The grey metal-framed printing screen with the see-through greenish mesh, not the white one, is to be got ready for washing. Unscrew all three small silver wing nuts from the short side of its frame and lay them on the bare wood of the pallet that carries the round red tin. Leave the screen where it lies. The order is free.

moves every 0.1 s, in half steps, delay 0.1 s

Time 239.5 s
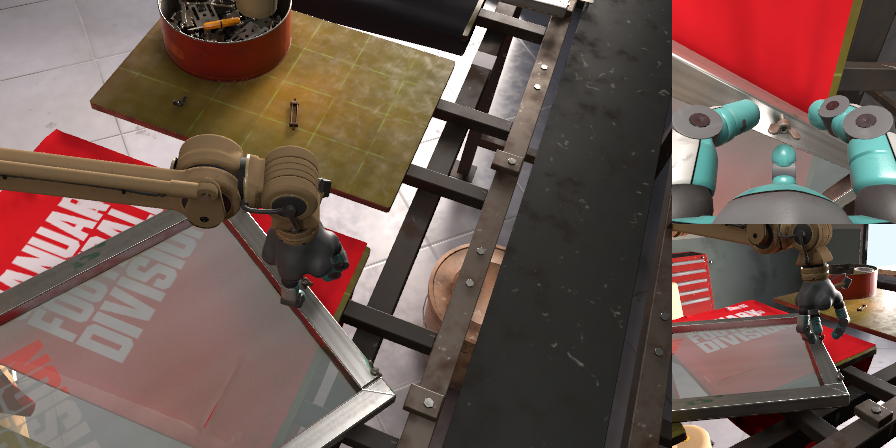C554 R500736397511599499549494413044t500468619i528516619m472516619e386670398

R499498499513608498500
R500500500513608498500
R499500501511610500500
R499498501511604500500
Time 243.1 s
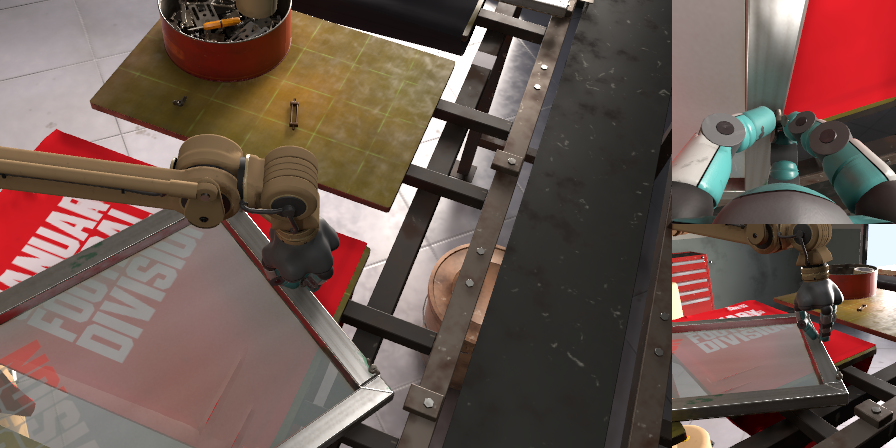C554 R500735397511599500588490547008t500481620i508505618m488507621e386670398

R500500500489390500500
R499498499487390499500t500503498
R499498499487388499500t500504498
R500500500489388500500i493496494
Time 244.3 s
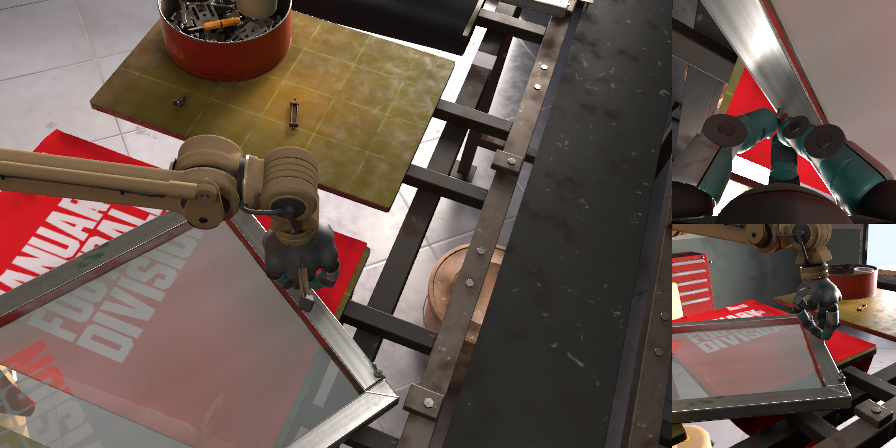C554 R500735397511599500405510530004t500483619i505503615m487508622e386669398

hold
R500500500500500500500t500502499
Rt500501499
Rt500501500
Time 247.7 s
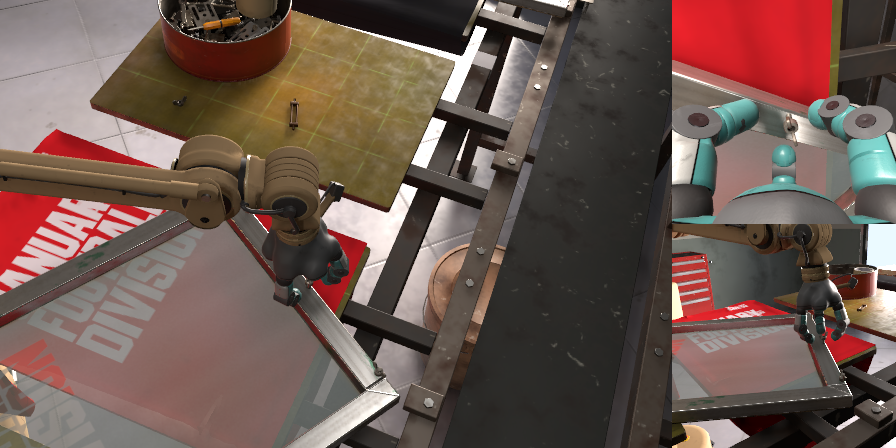C554 R500736397511599500531497405045t500467619i528516620m472516619e386670398

R500500500511608500500
R500500500511608500500
R500498500511604500500
R499498499506570500500
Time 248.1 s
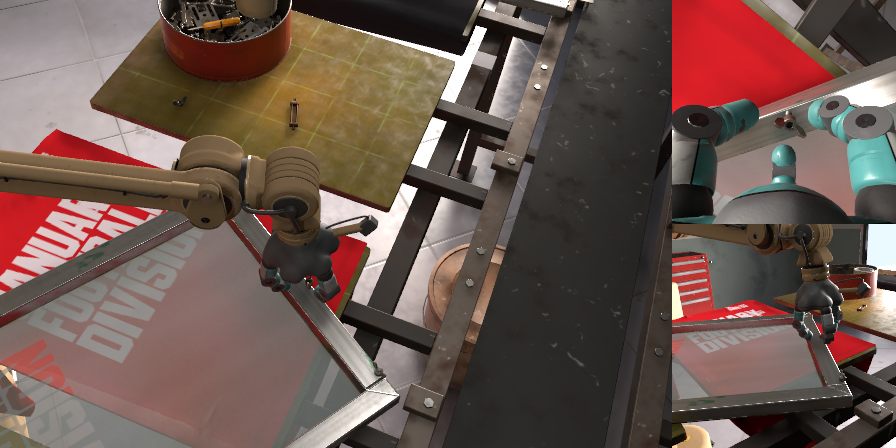C554 R500736398511599501454505412045t500467619i528516620m472516619e386671398

hold
R499498501500504500500
hold
Rt500501500i499499500m501499500
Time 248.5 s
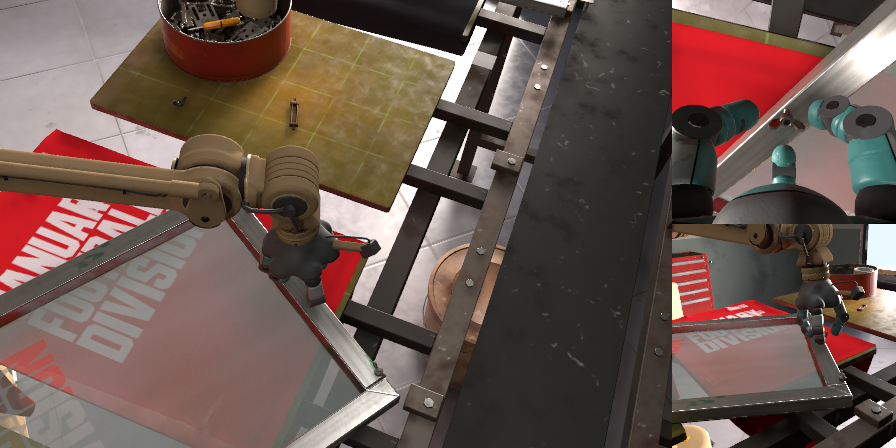C554 R500736398511599500436507423045t500467619i528516620m472516619e386670398

Rt500505500i496498500m504498500
R501500499501502499500t500508500i493496500m507496500
R501500499501504499500t500511500i490494500m509495500
R501498499500504500500t500511500i489494503m511494503
R501498499500504500500t500502499i492496502
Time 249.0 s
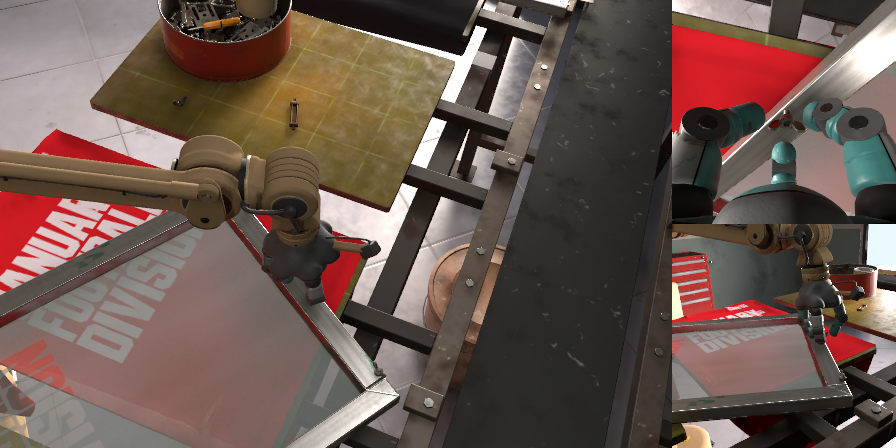C554 R500736397511599500435507425030t500475620i522513621m477513620e386671398

R501498499501504501500t500502498i495497495m505497496
R500498497t500504496i492495489m507496490
R500498497500504500500t500502498i497498493m501499493
R500498500t500504499i497499497m500500498
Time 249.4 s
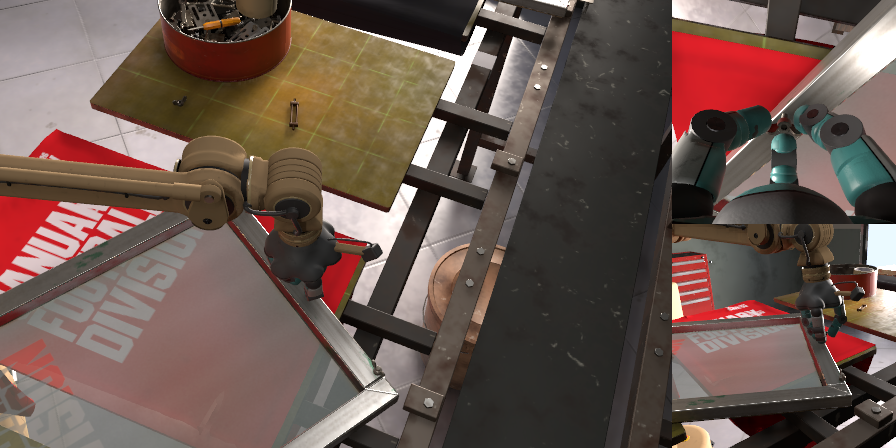C554 R501736397510599501433507426015t500479618i515509618m486508617e386673398

R500498500
R496498501500488500500
R492498503497470500500
R492498503493440499500
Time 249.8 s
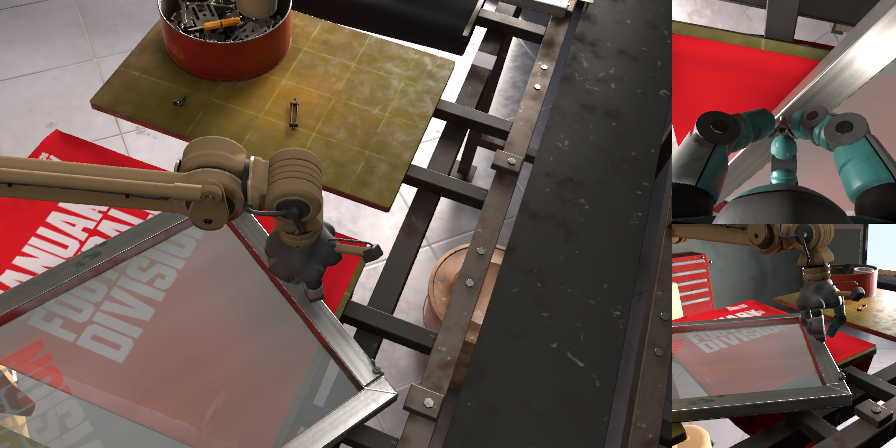C554 R500735397511599501437507423015t500481618i515509617m485508617e386671398

R496498501490410499500
R499498499489396500500t500502499i498499499m502499499
R499498499489392500500t500503498i497498498m503498498
R499500499489392500500t500504498i496498497m504498497
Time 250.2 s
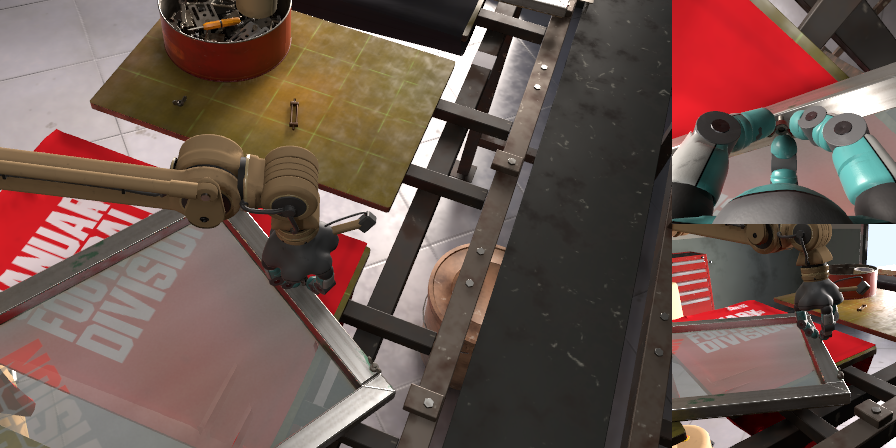C554 R500735398511599500496501400014t500481618i514508617m486508617e386669398

R499500499489392500500t500504498i496497497m504498497
R500498497489394500500t500504498i495497496m504498497
R500498497489394500500
R499500499489392500500i498499498m502499499
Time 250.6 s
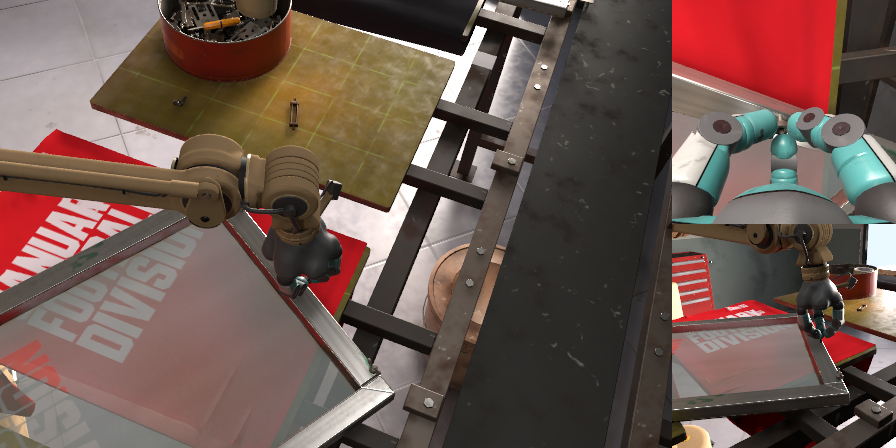C554 R500735398510599500568493427009t500483617i512507615m488507615e386671398

R499500499490392499500t500500501i502501501m498501501
R499498499490392499500
R500500497487392499500
R500500500487392499500i500500501m500500501
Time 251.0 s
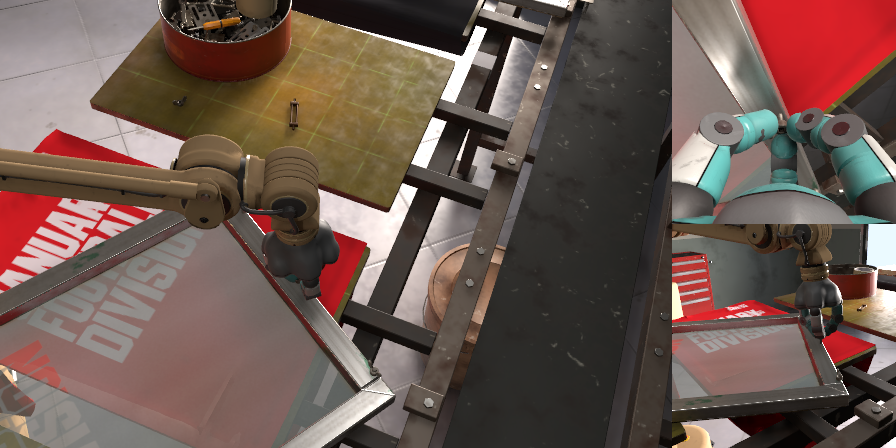C554 R500735397511599501599489488010t500483618i513507615m487507616e386670398

R500500500489392500500t500501499i499499500m501499500
R500498500489394500500t500502498i498499499m502499499
R500498500489394500500t500503498i497498498m503498498
R500498500487392499500t500504498i496498498m504498498
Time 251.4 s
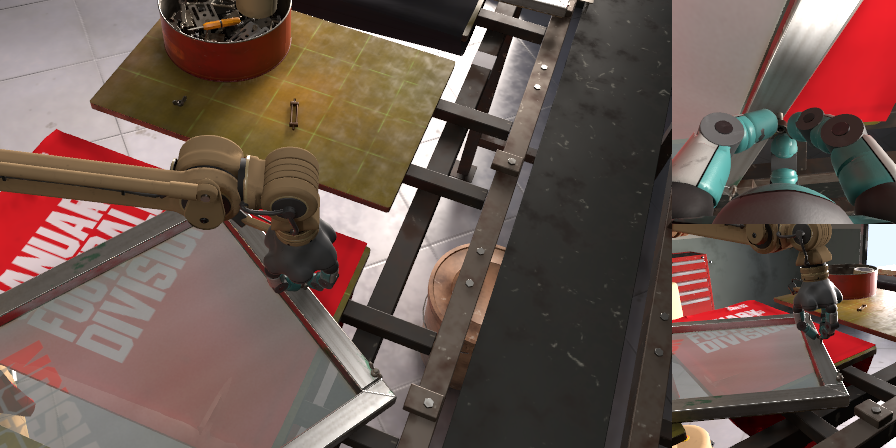C554 R500735397511599501571492569009t500483617i512507616m488507616e386670398

R500500500487392499500t500504498i496498498m504498498
R500500500489392500500i496498497m504498497
R500498503489392500500i497498498
R500498503489392500500
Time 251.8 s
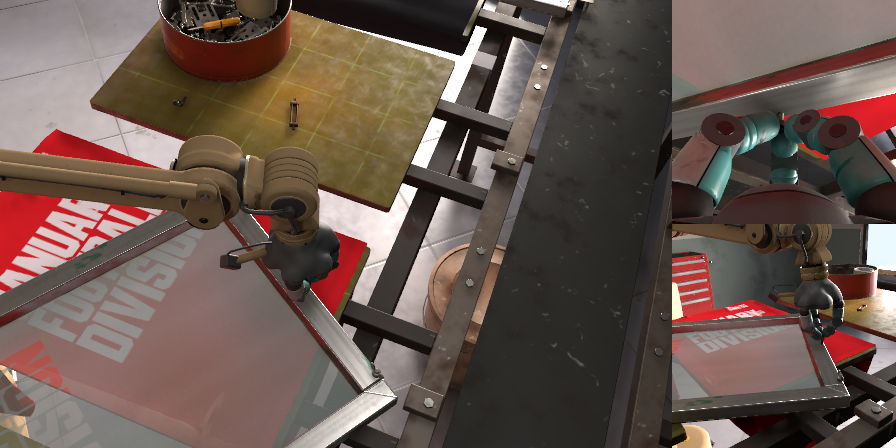C554 R500735397510599500501499600006t500485617i510506615m489506615e386670398

R500498503487392499500
R500500500489392497500
R499500501490392499500t500503498
R500498500489392500500
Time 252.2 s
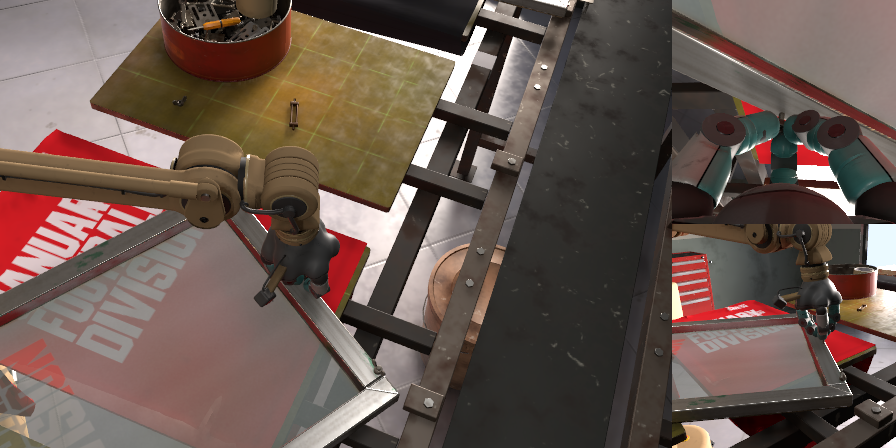C554 R500735397511599501429507570006t500485617i510506615m489507615e386669398

R501500501487398499500
R499500501492432500500
R499500501497474500500
hold
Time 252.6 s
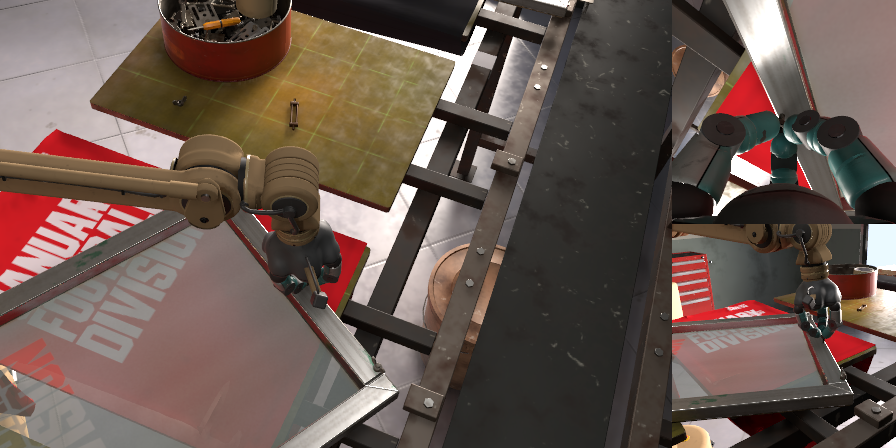C554 R500735397510599501402510518006t500485617i510506615m488507616e386670398

hold
R500502500499500499500
Rt500499499i501501500m500500499
Rt500490502i510506504m491505503
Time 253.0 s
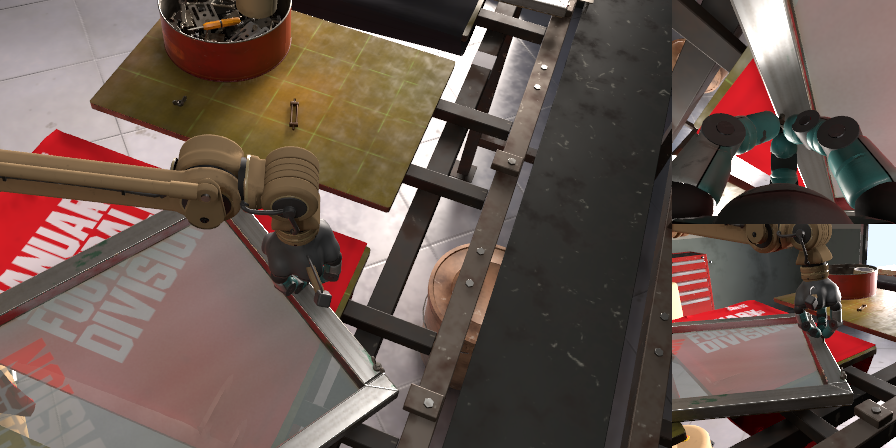C554 R500735397511599501402510518006t500485617i510506615m488507616e386670398

Rt500484503i517510505m485509504
R500502503499500499500t500484503i518510504m483510504
R499500501499508499500
R500500500504544499500i507504501m493504501
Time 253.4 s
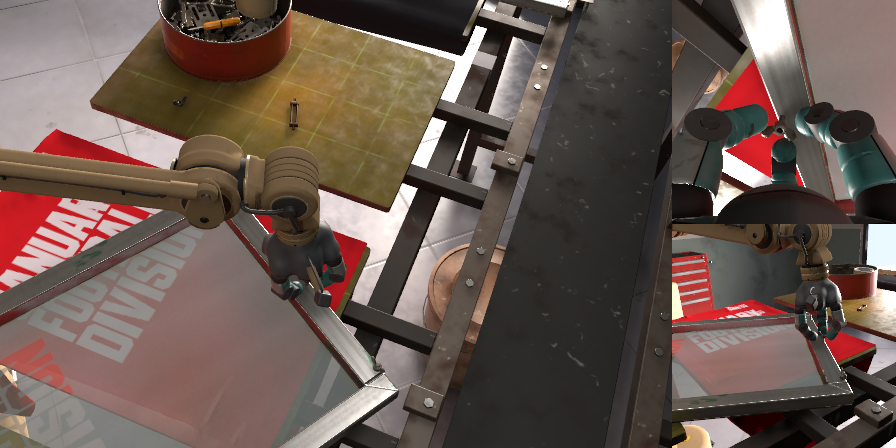C554 R500736398511599500402511518036t500470619i524514619m476514619e385669398

R500498500508584500500
R500498500511604500500m499500500
R500498500513608498500
R499500499513610498500
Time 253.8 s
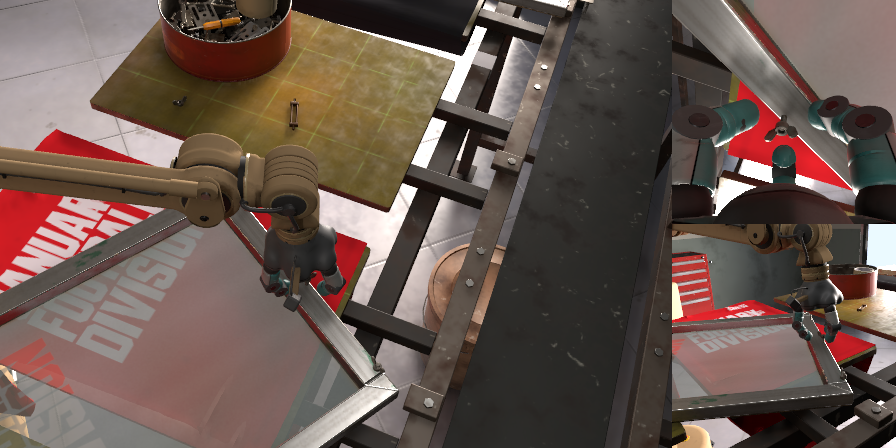C554 R500735398511599499430508571045t500467620i528516620m471517619e385669398

R499500499513610501500
R500498500513610501500
R500498500513608498500
R499500499513608498500
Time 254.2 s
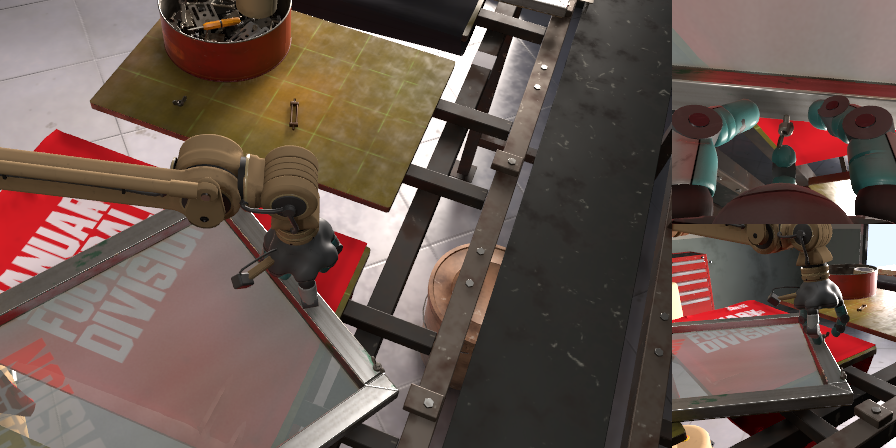C554 R500735397511599499503500600045t500467620i528516620m471516619e385669398

R497498500513610501500
R500498500513610501500
R500500500511608500500
R500500500513608498500
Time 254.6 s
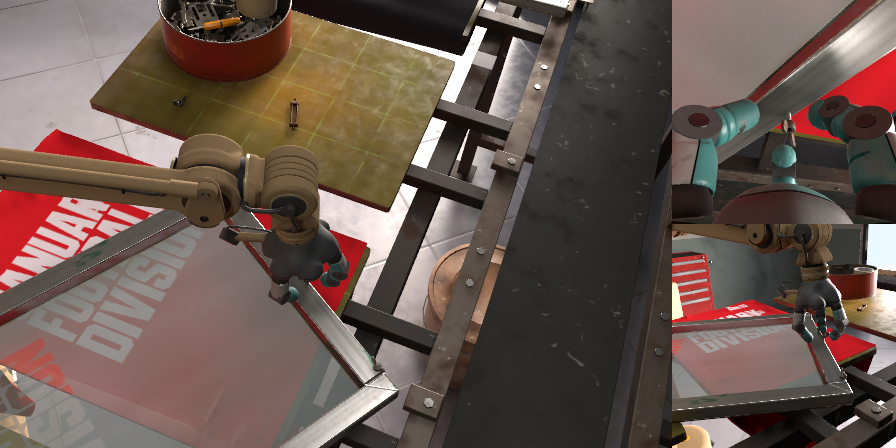C554 R500735397511599500574492567045t500467620i528516620m471516619e386670398

R500498500513608498500
R499498499513610498500
R499500499511610500500
R499500501511608500500
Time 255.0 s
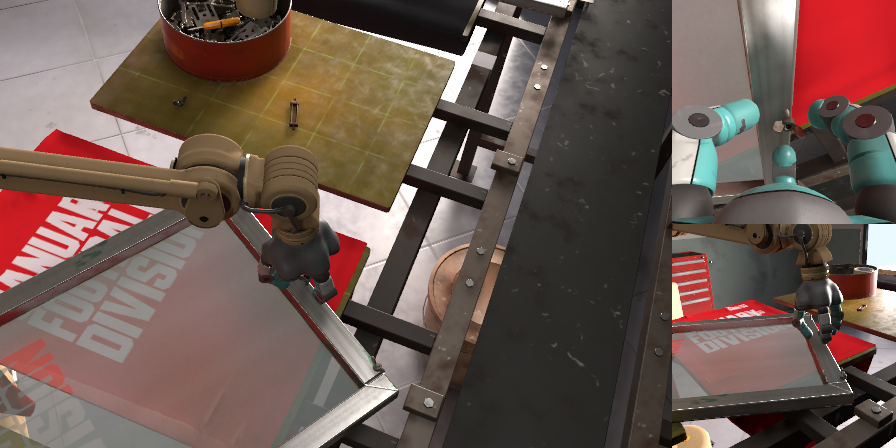C554 R500735397511599499599489493045t500467620i528516620m471516619e386669398

R500498500513608498500
R500498500513608498500
R499498499514608500500
R500500500514608500500
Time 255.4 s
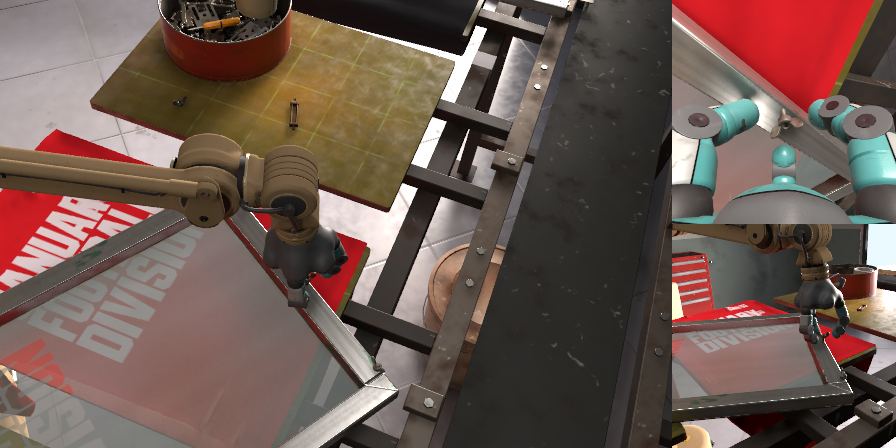C554 R500735397511599499564492423045t500467620i528516620m471516619e386669398

R500500500511610500500
R499498501511610500500
R499498501513608498500
R499500499513608498500
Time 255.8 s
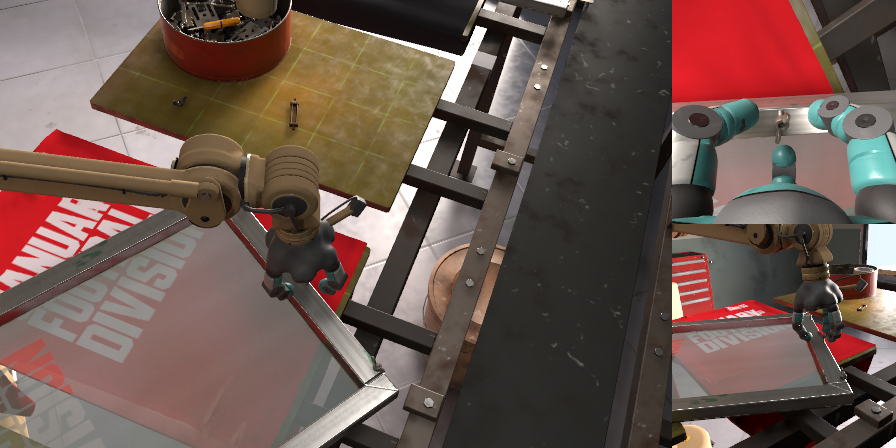C554 R500735398511599500489501401045t500467620i528516620m471516619e386669398

R499500499511602500500
R500498500506564500500
R500498500503524500500
hold
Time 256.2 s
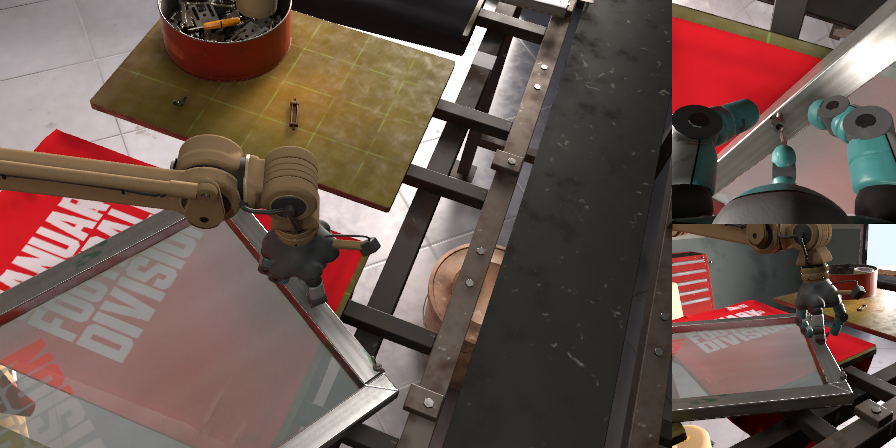C554 R500735397511599499436507423045t500467620i528516620m471516619e386669398

hold
R499500501500502500500t500502500i498499500m501500500
R500498503500504500500t500506500i495497500m504498500
R501498501500504500500t500509500i492496500m507496500
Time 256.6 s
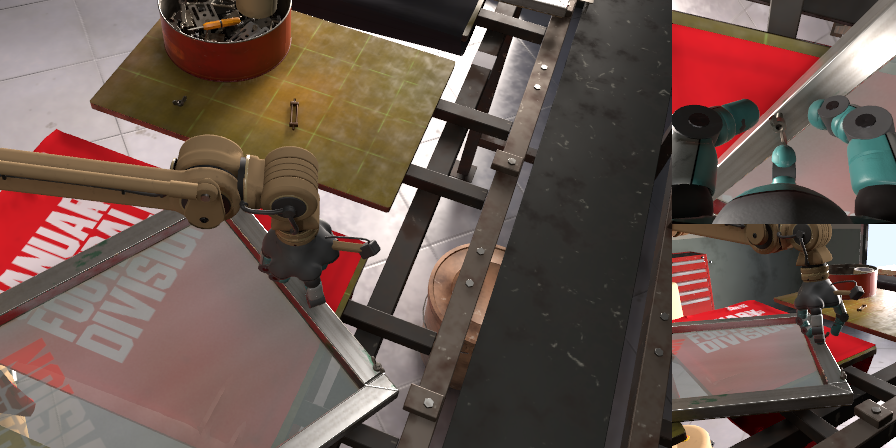C554 R500736397511599500435507424044t500468620i528516620m472516619e386669398

R500498500500506500500t500511500i490494500m509495500
R500500500500506500500t500509500i489494503m511494503
R499498501500506500500i494496501
R500498500500506500500t500501499i494497500m506497501
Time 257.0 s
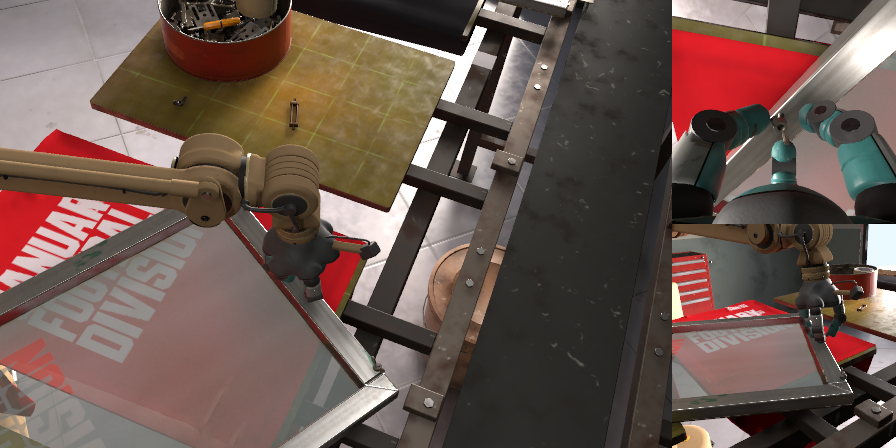C554 R500735398511599499432507427025t500478620i520511623m479512622e386670398

R500500500t500502499i495497498m506497499
R500500500501504501500t500504497i494497497m506496495
Rt500507496i491495494m509495493
R497498497500490500500t500504498i495497497m505497495
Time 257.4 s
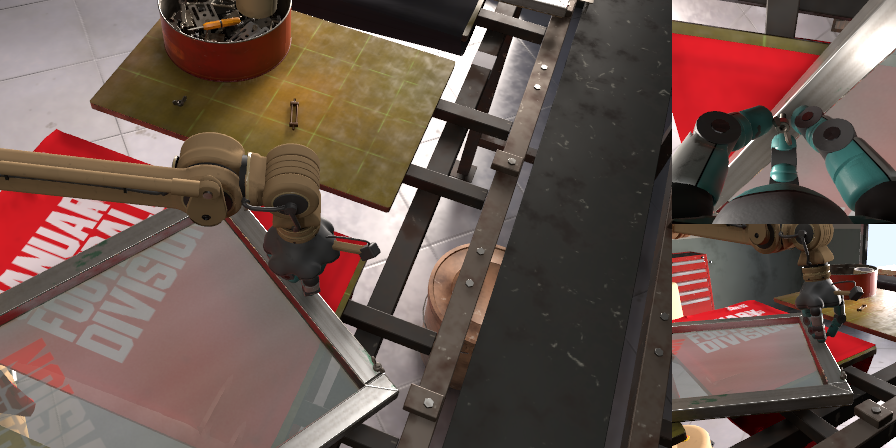C554 R500735398510599500429507429015t500480619i514508621m485509622e386672398

R496498496496468499500t500503499
R496496496493434499500t500502499i495497496m505497496
R497496497490406502500t500503499i493496495m506497496
R499496499489394500500t500503498i491495494m507496496
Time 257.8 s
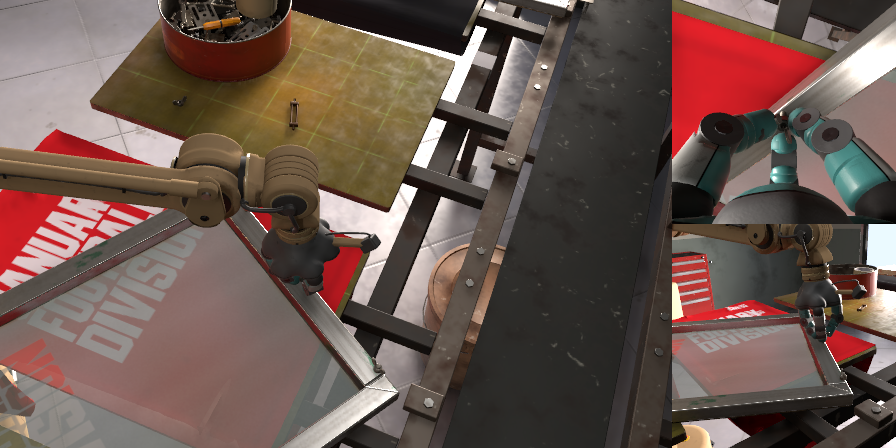C554 R500736397511599500457504410011t500483618i513508621m486508620e386670398

R500496500489392500500t500504498i491495494m508496495
R499496501489392500500i490494493m508496494
R499498501489392500500m508496494
R499498501489392500500t500502499i489494492m508496494
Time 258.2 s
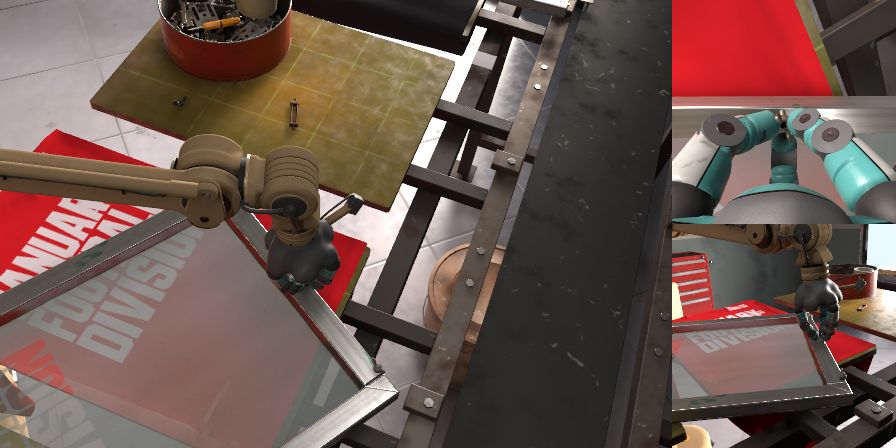C554 R500735397511599500534496406009t500485617i513507621m487508620e386669398

R497496500487392502500m507497495
R497498500487392502500m507497495
R499498501489392500500m507497495
R497498500489390500500t500501499m507498495
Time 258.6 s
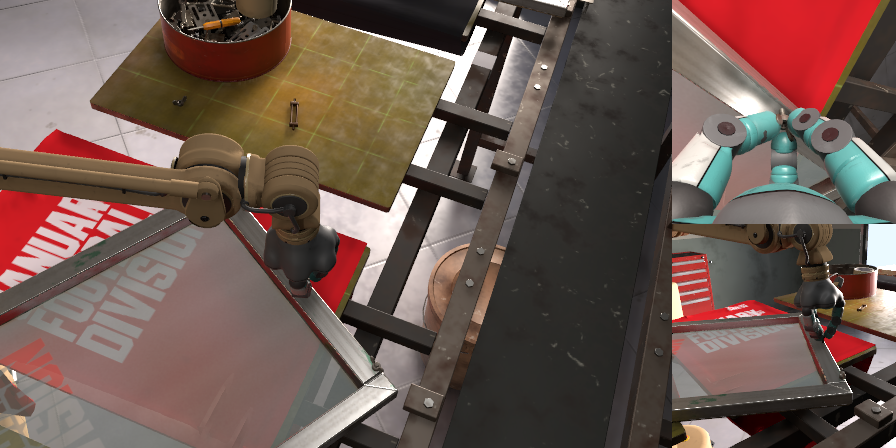C554 R500735398511599500591490459009t500485617i513507621m487507619e386669398

R499498499487392502500i488494491m507498496
R499498499487392502500i489495492m507498496
R499498499489392500500i489495491m507498496
R499498499489392500500i488494492m507498496
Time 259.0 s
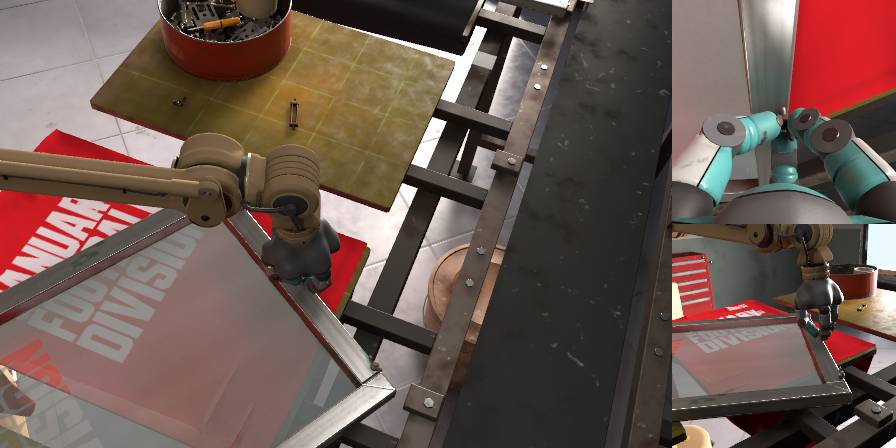C554 R500735398510599500592490537009t500485616i513508621m487507619e386670398

R497500497487392499500i488494492m507499496
R497500497487392499500i488494491m507499496
R497498497486392500500i487494491m507499496
R499498499487392502500i487494491m507499496
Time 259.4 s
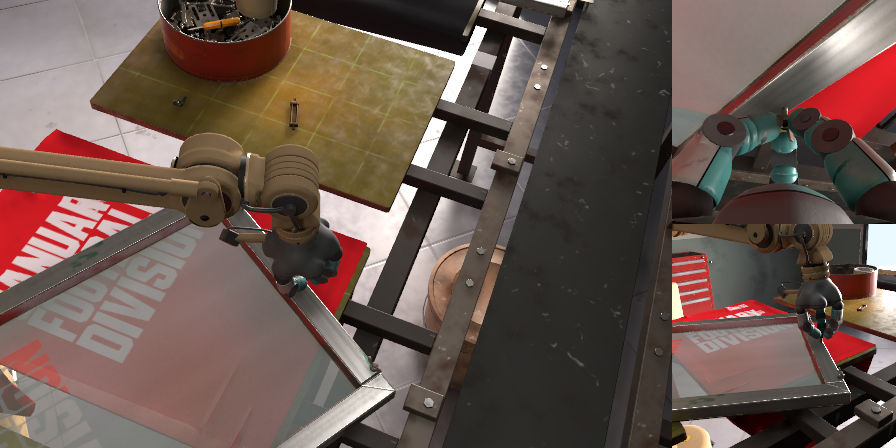C554 R500735398511599500547495588009t500485616i513508621m487508619e386669398

R499500499489390500500t500501500i487494491m507499496
R499500499489390500500i487494490m507500496
R500498497487392499500i486494490m507500496
R500500497487392499500i486494490m507500496
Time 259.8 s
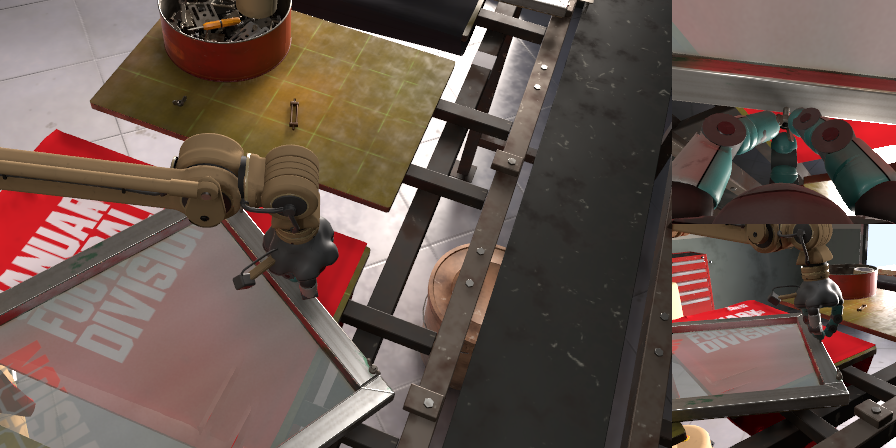C554 R500735398510599500460504592010t500484617i513508621m487507619e386670398

R500500497487392499500i486494490m506500497
R499500499489392500500i487494490m506501497
R500500500489400500500t501501499i487494491m505501498
R501500499493436499500t501501499i487494491m505501498
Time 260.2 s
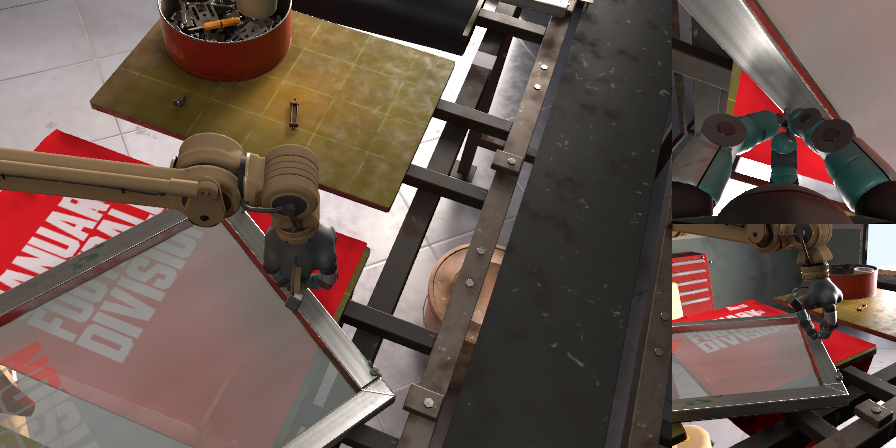C554 R499735397510599500407509536010t500484618i513508621m487507619e386670398

Rt501501499i488494491m505501498
R500500500500496500500t500504497i491495494m507496495
hold
hold
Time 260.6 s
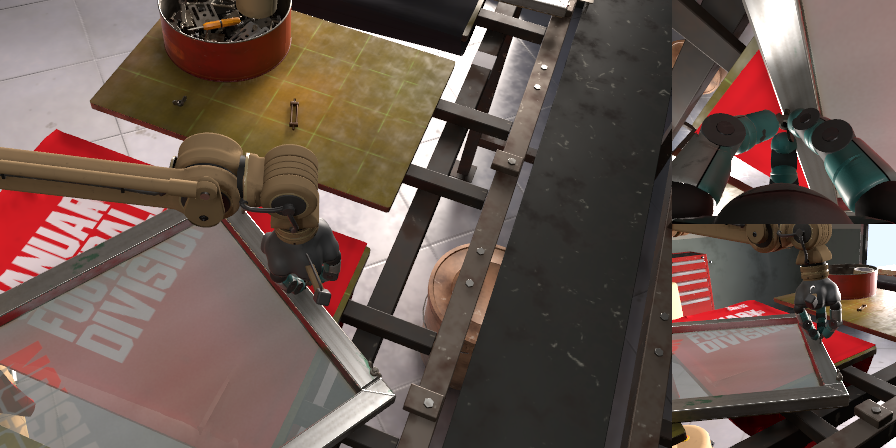C554 R499735397510599500402510517009t500484617i513508621m488507619e386670398

R503500500m507496495
R503500500500500497500t500498500i496498496m501499498
Rt500489502i507504498m491505500
Rt500487502i515509500m484509501
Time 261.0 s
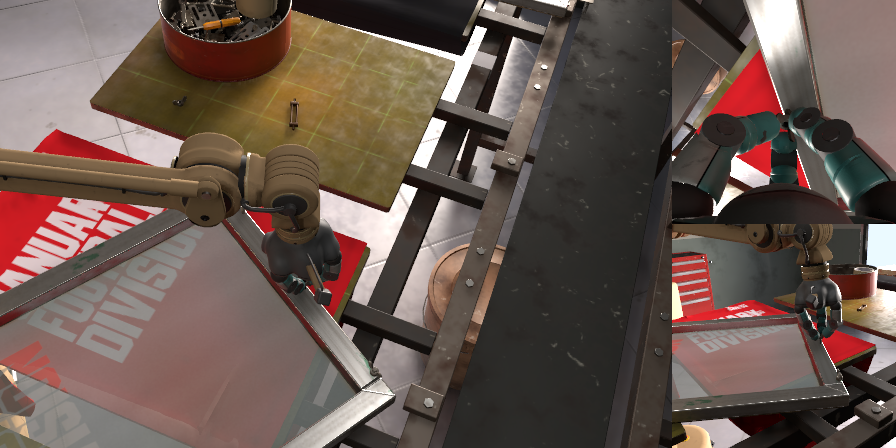C554 R500735397511599500402511517010t500484617i514508621m488507618e386669398

R503500500t500484502i517510500m483510501
R501500499501508499500i512507499m487507501
R500500500506546500500t500494501i506503499m493504501
R500500500511584500500
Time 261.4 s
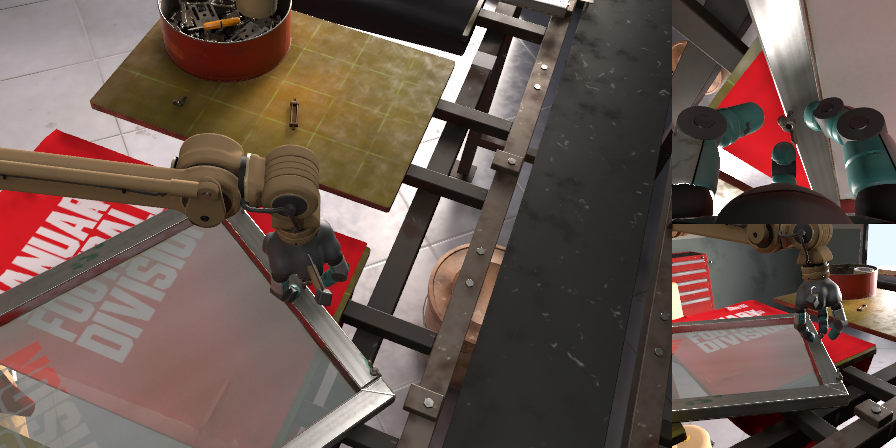C554 R500735397511599500403511523043t500468619i528516620m473516619e386670398

R500500500511604500500
R499498499511608500500
R499498501511610500500
R500498500513610498500
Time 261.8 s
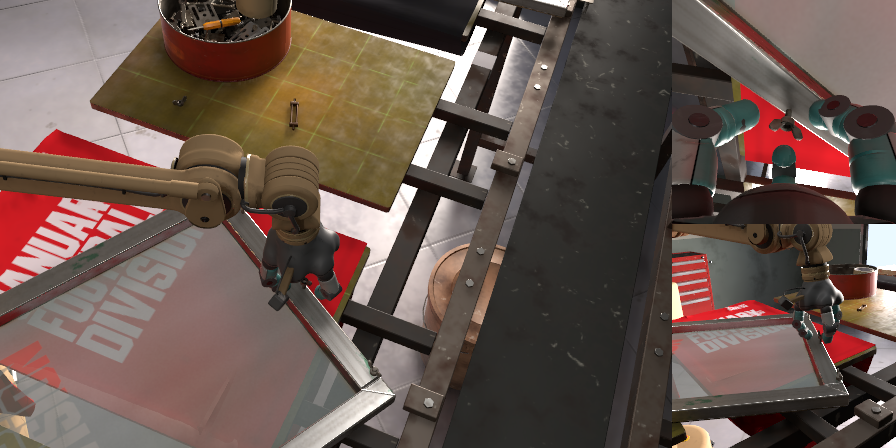C554 R500735397511599500446506584045t500467620i529517619m471517620e386670398

R500500500514608500500
R499498499514608500500
R500498500513608501500
R500498500511608500500
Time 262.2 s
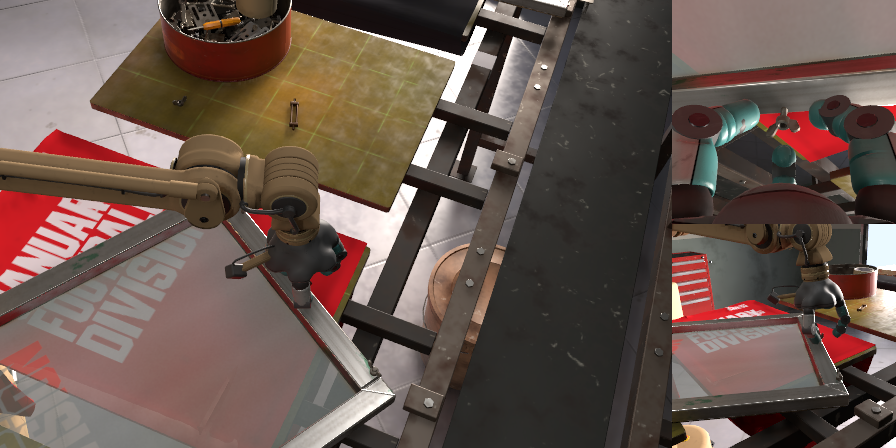C554 R500735397512599500522497597045t500467620i529517619m471517620e386670398

R499500501511610500500
R497500500514610500500
R499498499514608500500
R501498499513608501500
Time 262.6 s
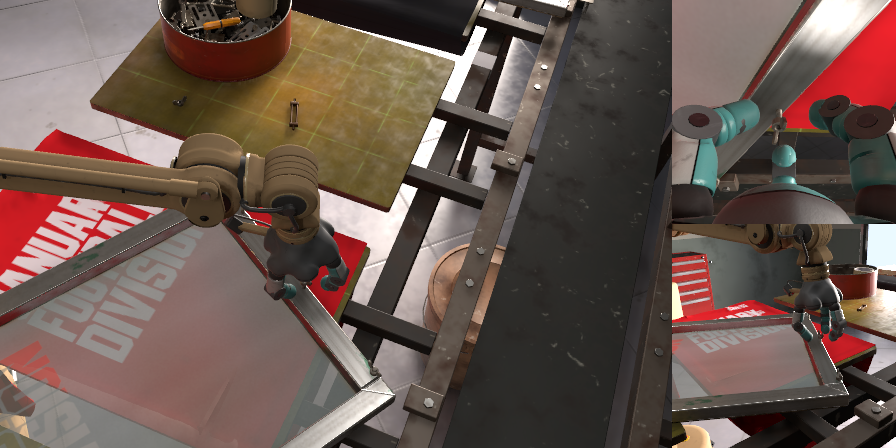C554 R500735397512599500585490551045t500467620i529517619m471517620e386669398

R500500500511608500500
R499500501511610500500
R497498500513608498500
R499498499513608498500
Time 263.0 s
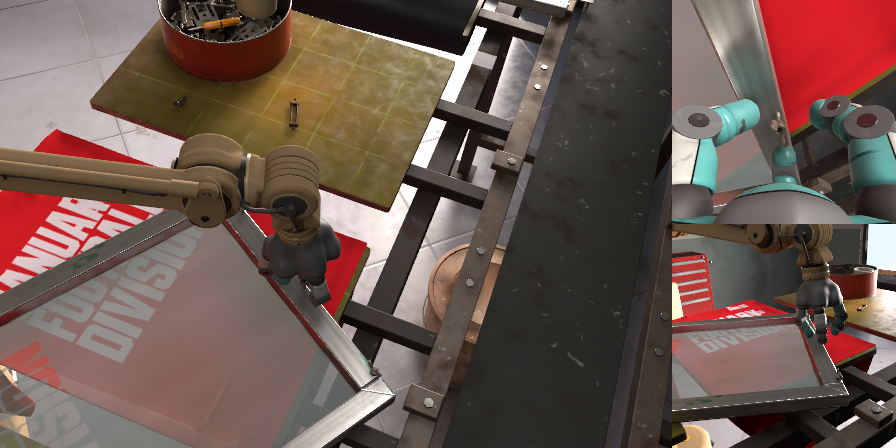C554 R500735397511599500596489473045t500467620i529517619m471517620e386669398

R500500500514610500500
R500498500514610500500
R500500500511608500500
R499500499511608500500
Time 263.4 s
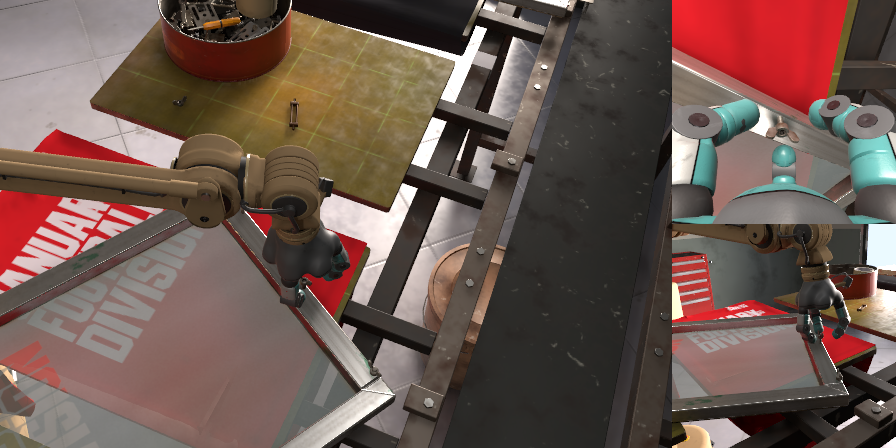C554 R500735397511599500556494417045t500467620i529517619m471517620e386669398

R500498500513608498500
R500498500513608498500
R500498500513608501500
R500500500511602500500
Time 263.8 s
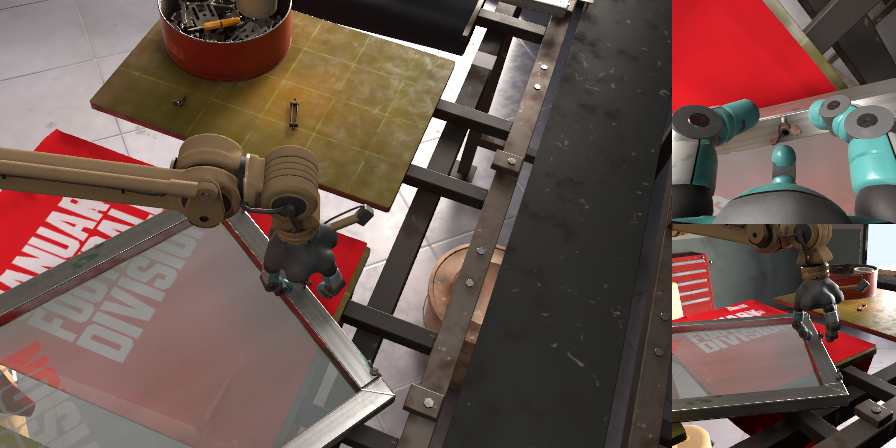C554 R500735397512599500470503405045t500467620i529517619m471517620e386670398

R499500499507564498500
R497498500503524500500
hold
hold
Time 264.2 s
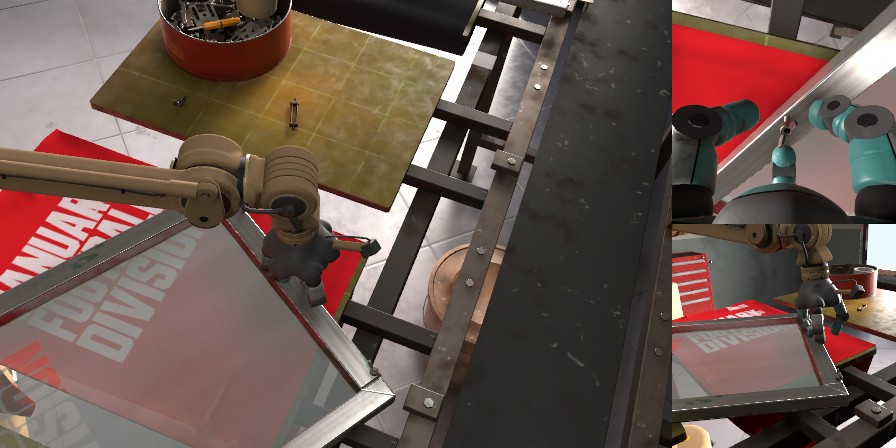C554 R500735397511599500436507424045t500467620i529517619m471517620e386670398

Rt500502500i499499500m501499500
Rt500505500i496498500m505497500
Rt500508500i493496500m508496500
R499500499t500510500i491495500m510494500
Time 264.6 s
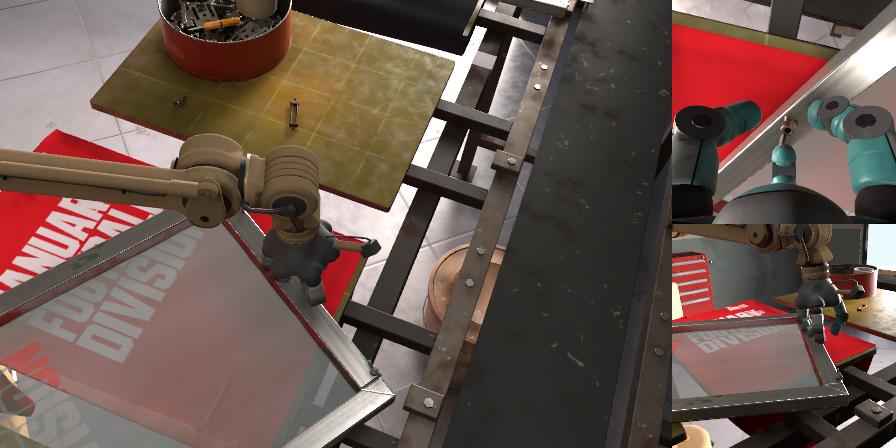C554 R500735397511599500436507424039t500471620i526515620m474515620e386670398

R499500499500498500500t500511500i489494503m511494503
Rt500505500m507496502
R497498500t500505500m506496501
Rt500501499i494497499m506497498
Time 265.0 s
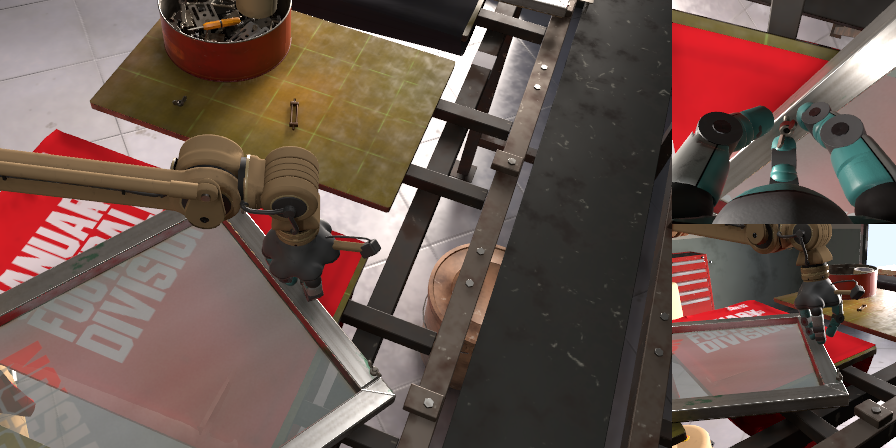C554 R500735397511599500437507423023t500480620i519511623m480511625e386670398

Rt500503498i493496495m508495495
R500498500500492500500t500501500i497498499m503498499
R500498500496454501500i494496498
R500498500492414500500i495497498m501500500
